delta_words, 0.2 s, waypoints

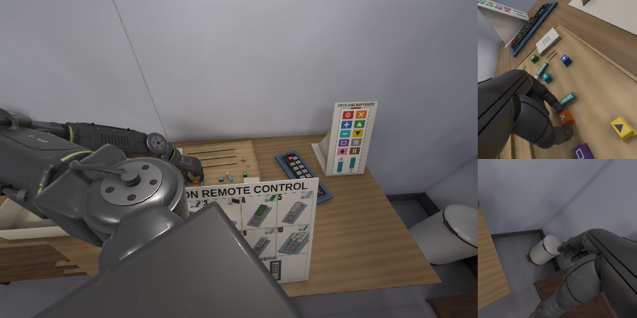R 459 219 69, 0 100 0, 80 0 60, 81, tips 13 -10 103, 18 89 104, 3 89 105, -11 90 102, -24 88 86. L -159 573 388, 0 100 0, -99 0 -14, 12, tips 12 -22 104, 13 -57 106, 5 -36 63, -8 -33 55, -18 -33 50. Base. Head 53 49. Camera 599, 0 76 65, 100 0 0

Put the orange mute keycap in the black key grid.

R right 0 L down 2 tipaway 0 close 5t500496501i500505500m500500500r500500500l500501499 B500500500
